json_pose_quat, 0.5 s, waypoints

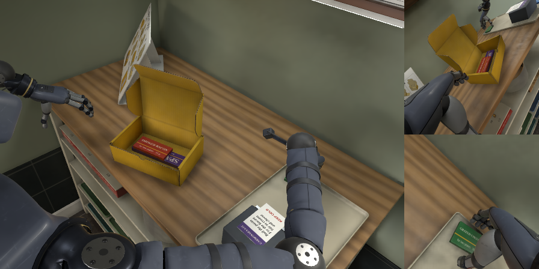R 661 -445 925, -1 0 -100, 97 -24 -1, 75, tips 15 2 125, 21 92 125, 3 92 125, -12 92 122, -28 94 107. L 449 247 1024, 12 -13 -98, -63 76 -17, 96, tips 15 24 116, 22 -118 116, 4 -119 118, -12 -119 114, -28 -114 95. Base. Camera -72 -450 1653, 69 31 -66, 44 -90 3
{"right": {"position": [0.661, -0.445, 0.925], "rotation": [0.002, -0.788, -0.616, 0.003], "gripper": 0.075, "thumb": [0.015, 0.002, 0.125], "index": [0.021, 0.092, 0.125], "middle": [0.003, 0.092, 0.125], "ring": [-0.012, 0.092, 0.122], "little": [-0.028, 0.094, 0.107]}, "left": {"position": [0.449, 0.247, 1.024], "rotation": [0.032, -0.339, 0.937, -0.082], "gripper": 0.096, "thumb": [0.015, 0.024, 0.116], "index": [0.022, -0.118, 0.116], "middle": [0.004, -0.119, 0.118], "ring": [-0.012, -0.119, 0.114], "little": [-0.028, -0.114, 0.095]}, "base": [0.000, 0.000, 0.000]}

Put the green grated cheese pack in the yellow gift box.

{"right": {"position": [0.658, -0.444, 0.902], "rotation": [0.001, -0.788, -0.615, 0.002], "index": [0.021, 0.093, 0.125], "middle": [0.004, 0.093, 0.125]}, "left": {"index": [0.021, -0.118, 0.116], "middle": [0.004, -0.118, 0.118], "ring": [-0.012, -0.120, 0.113], "little": [-0.028, -0.115, 0.094]}}
